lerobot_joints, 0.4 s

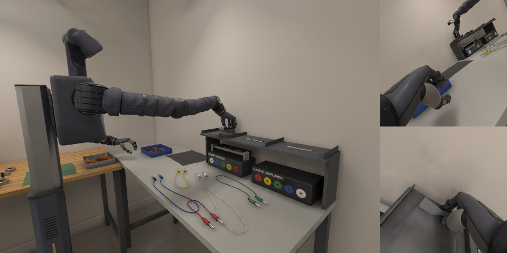R joints 80 11 -61 32 44 -56 26, 819 -190 229, 10 -1 -100, 99 -7 10, 0, tips 16 43 123, 21 58 125, 4 58 125, -13 54 122, -28 56 109. L joints -46 43 17 114 -44 26 88, 366 319 72, 48 -40 -78, -72 33 -61, 25, tips 15 -27 125, 21 -67 126, 4 -67 126, -13 -67 122, -28 -70 109. Torso joints 781. Base. Camera -33 -955 432, 58 80 -15, 81 -59 -2
{"right_j1.pos": 80.1, "right_j2.pos": 10.8, "right_j3.pos": -61.5, "right_j4.pos": 31.9, "right_j5.pos": 44.5, "right_j6.pos": -56.0, "right_j7.pos": 26.2, "right_grip.pos": 0, "right_thumb_x.pos": 16.1, "right_thumb_y.pos": 42.7, "right_thumb_z.pos": 122.5, "right_index_x.pos": 21.3, "right_index_y.pos": 57.9, "right_index_z.pos": 125.4, "right_middle_x.pos": 4.3, "right_middle_y.pos": 57.8, "right_middle_z.pos": 125.4, "right_ring_x.pos": -12.9, "right_ring_y.pos": 54.5, "right_ring_z.pos": 122.1, "right_little_x.pos": -28.0, "right_little_y.pos": 56.2, "right_little_z.pos": 109.3, "left_j1.pos": -46.2, "left_j2.pos": 43.2, "left_j3.pos": 17.2, "left_j4.pos": 114.0, "left_j5.pos": -44.0, "left_j6.pos": 26.5, "left_j7.pos": 88.4, "left_grip.pos": 26, "left_thumb_x.pos": 15.0, "left_thumb_y.pos": -26.5, "left_thumb_z.pos": 124.8, "left_index_x.pos": 21.2, "left_index_y.pos": -67.1, "left_index_z.pos": 125.8, "left_middle_x.pos": 3.6, "left_middle_y.pos": -66.6, "left_middle_z.pos": 125.8, "left_ring_x.pos": -12.5, "left_ring_y.pos": -67.1, "left_ring_z.pos": 121.8, "left_little_x.pos": -27.5, "left_little_y.pos": -69.5, "left_little_z.pos": 109.4, "t1.pos": 781.2, "forward.pos": 0.0, "left.pos": 0.0, "turn_left.pos": 0.0}

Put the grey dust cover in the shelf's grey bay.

{"right_j1.pos": 80.1, "right_j2.pos": 10.8, "right_j3.pos": -61.5, "right_j4.pos": 31.9, "right_j5.pos": 44.4, "right_j6.pos": -56.0, "right_j7.pos": 26.2, "right_grip.pos": 24, "right_thumb_x.pos": 15.4, "right_thumb_y.pos": 27.6, "right_thumb_z.pos": 123.9, "right_index_x.pos": 20.9, "right_index_y.pos": 66.3, "right_index_z.pos": 125.7, "right_middle_x.pos": 4.4, "right_middle_y.pos": 65.8, "right_middle_z.pos": 125.4, "right_ring_x.pos": -12.9, "right_ring_y.pos": 66.3, "right_ring_z.pos": 122.1, "right_little_x.pos": -27.9, "right_little_y.pos": 67.8, "right_little_z.pos": 109.3, "left_j1.pos": -46.2, "left_j2.pos": 43.2, "left_j3.pos": 17.2, "left_j4.pos": 114.0, "left_j5.pos": -44.0, "left_j6.pos": 26.5, "left_j7.pos": 88.4, "left_grip.pos": 27, "left_thumb_x.pos": 14.8, "left_thumb_y.pos": -26.3, "left_thumb_z.pos": 124.8, "left_index_x.pos": 21.3, "left_index_y.pos": -67.1, "left_index_z.pos": 125.8, "left_middle_x.pos": 3.6, "left_middle_y.pos": -66.6, "left_middle_z.pos": 125.7, "left_ring_x.pos": -12.8, "left_ring_y.pos": -66.9, "left_ring_z.pos": 121.3, "left_little_x.pos": -27.5, "left_little_y.pos": -69.7, "left_little_z.pos": 109.4, "t1.pos": 781.2, "forward.pos": 0.2, "left.pos": 0.0, "turn_left.pos": 0.0}
